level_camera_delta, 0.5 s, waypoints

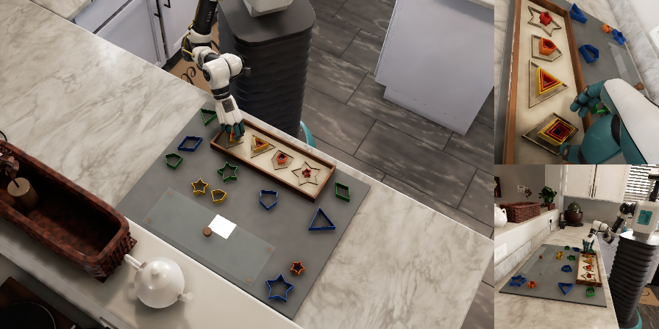R -36 1560 1118, 0 100 -1, 43 0 -90, 46, tips 15 17 124, 24 77 125, 6 77 125, -10 40 62, -22 40 57. Base. Camera 1642, 0 85 53, 100 -1 0

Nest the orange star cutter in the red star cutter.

R500496500501500500499t500500500i500501500m500500500r500500504l501500503 B500500500
